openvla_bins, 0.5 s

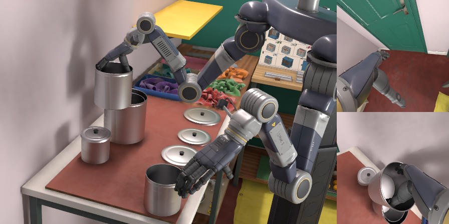R -194 -128 1645, -1 91 42, -100 -4 7, 96, tips 10 0 124, 21 116 117, 4 112 120, -12 116 115, -27 112 97. L 89 180 1083, -9 90 42, 86 -14 49, 96, tips 15 29 113, 21 -123 113, 4 -123 114, -13 -124 111, -29 -119 91. Base. Camera 910, 9 -90 -42

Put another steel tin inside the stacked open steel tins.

151 105 187 128 140 135 255 128 128 128 128 128 128 128 128 128 128 128 128 128 128 128 128 128 128 128 128 128 255 128 128 128 128 128 128 128 128 128 128 128 128 128 128 128 128 128 128
